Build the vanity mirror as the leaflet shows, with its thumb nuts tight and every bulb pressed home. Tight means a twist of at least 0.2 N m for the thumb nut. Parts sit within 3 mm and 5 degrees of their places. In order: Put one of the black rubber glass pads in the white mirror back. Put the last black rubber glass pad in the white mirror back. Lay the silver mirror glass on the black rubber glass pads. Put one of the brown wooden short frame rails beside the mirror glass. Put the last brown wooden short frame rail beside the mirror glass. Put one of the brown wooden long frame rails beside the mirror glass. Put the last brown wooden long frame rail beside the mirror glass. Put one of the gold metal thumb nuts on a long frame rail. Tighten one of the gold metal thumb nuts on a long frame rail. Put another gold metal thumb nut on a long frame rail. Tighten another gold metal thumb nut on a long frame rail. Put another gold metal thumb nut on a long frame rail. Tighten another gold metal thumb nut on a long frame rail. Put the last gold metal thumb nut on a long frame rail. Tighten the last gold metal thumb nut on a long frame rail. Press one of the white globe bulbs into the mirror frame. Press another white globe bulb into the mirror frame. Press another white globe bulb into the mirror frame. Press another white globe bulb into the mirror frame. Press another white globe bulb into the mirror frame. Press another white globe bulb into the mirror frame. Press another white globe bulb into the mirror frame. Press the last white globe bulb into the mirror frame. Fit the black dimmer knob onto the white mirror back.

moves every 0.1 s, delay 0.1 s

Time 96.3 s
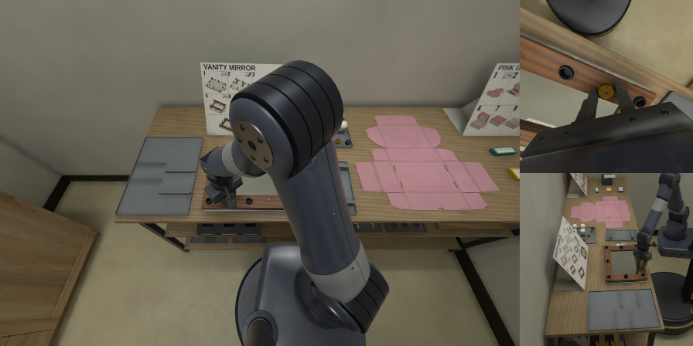C558 R470671325499600500432500426035e506544290

R501500500500441500500
R501500500501441500500
R500499500501442500500
R500499500500442500500
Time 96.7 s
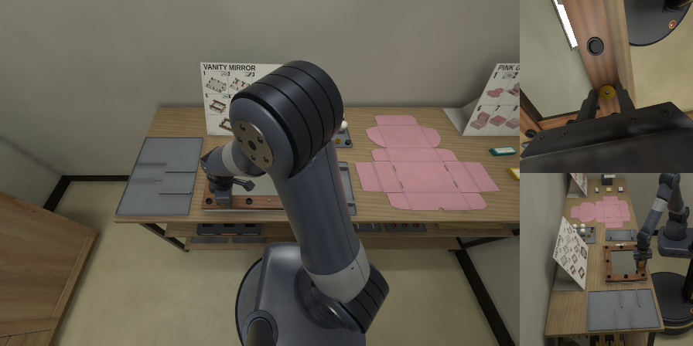C558 R470672325499600500516500401035e506544290

R501499500500441500500
R501500499501442500500
R501500499501441500500
R501499499500441500500
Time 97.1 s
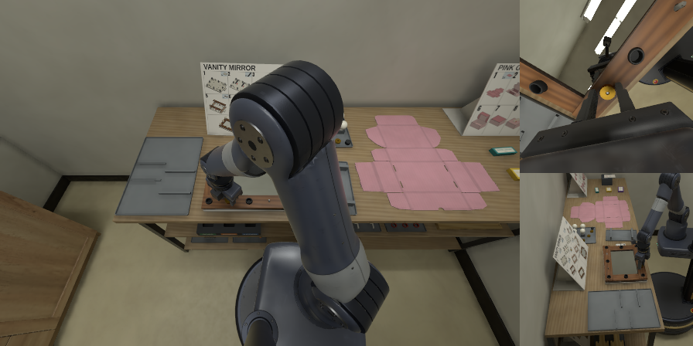C558 R470672324499600500587501451035e506544290

R501499500500442500500
R501499500501441500500
R501500500501446500500
R501500499500466500500
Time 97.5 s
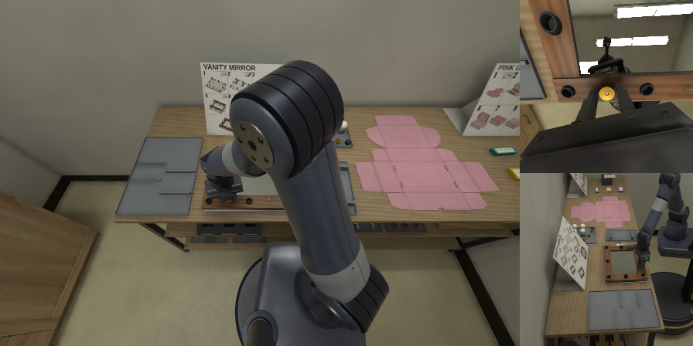C558 R470671325500600501593500536035e506544290

R501500499500492500482
R501499500500523500500
R501499500500547500500
R501499500500558500500
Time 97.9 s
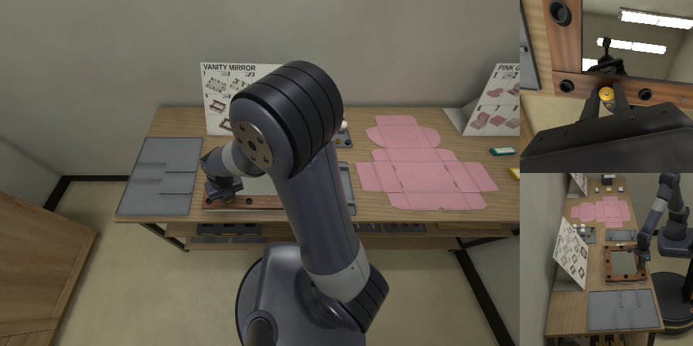C558 R471672324500600500595500531026e506544290

R500499500500560500500
R500500500500558501500
R500500500500559501500
R499500500500560501500
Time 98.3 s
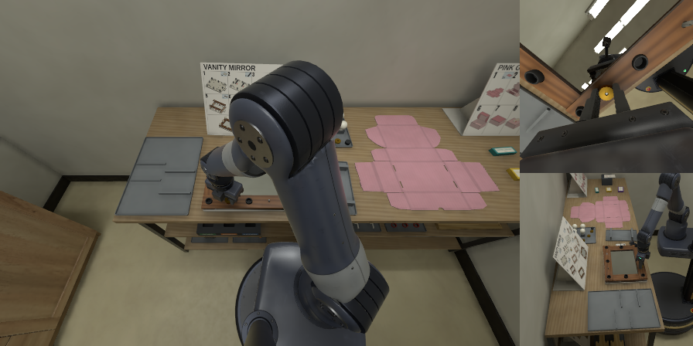C558 R471672324500600500584500445025e505544290

R499500500500559501500
R499500501500559501500
R499500501500559501500
R499500501500559501500
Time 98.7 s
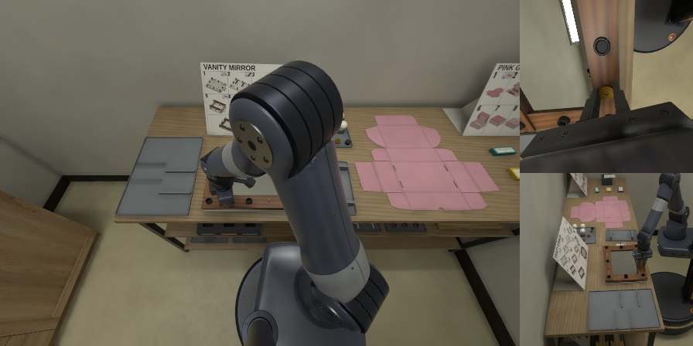C558 R471672324500600500509500400025e505544290

R499500502500559501500
R499500502500559501500
R499500502500560501500
R500500502500559500500
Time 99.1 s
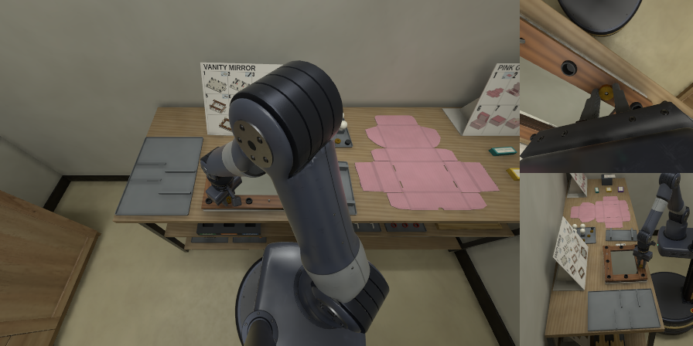C558 R471672324500600500428500431025e505544291

R500500502501559500500
R500500502501559500500
R500500502501558501500
R500500502501559501500
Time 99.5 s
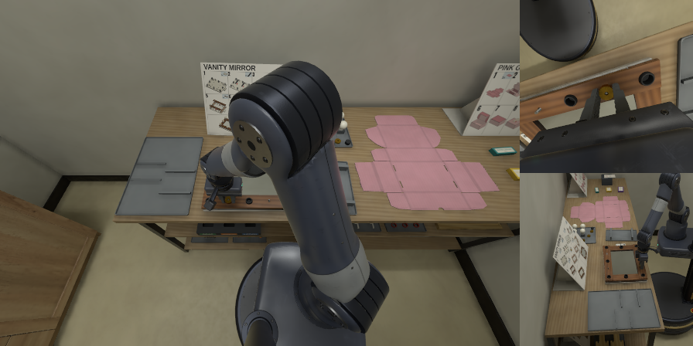C558 R471672324500600500401500513025e505544291

R500500502501560500500
R500500502500559500500
R500500501500558501500
R500500501501559501500
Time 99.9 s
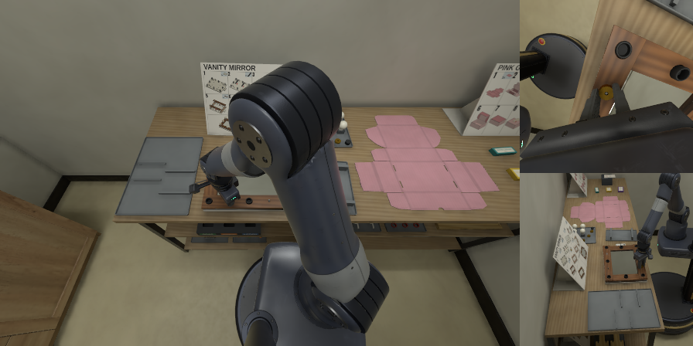C558 R471672324500600500448500585025e505544291

R500500501501559500500
R500500501500558500500
R501499501500555500500
R501499501501534500500
